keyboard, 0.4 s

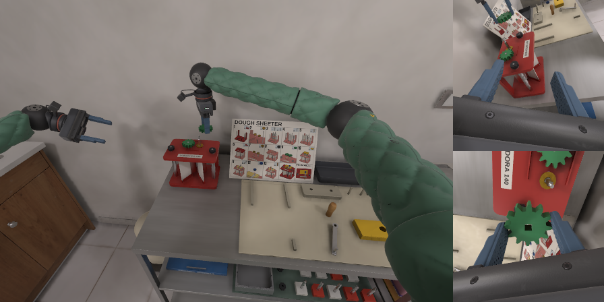R -86 401 723, 1 100 -1, -28 2 96, 57. L -450 366 623, 95 31 8, -11 55 -83, 65. Base. Camera 1564, 0 59 81, 100 0 0

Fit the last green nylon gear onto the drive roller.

R> a31 f32 w25 e5 x10
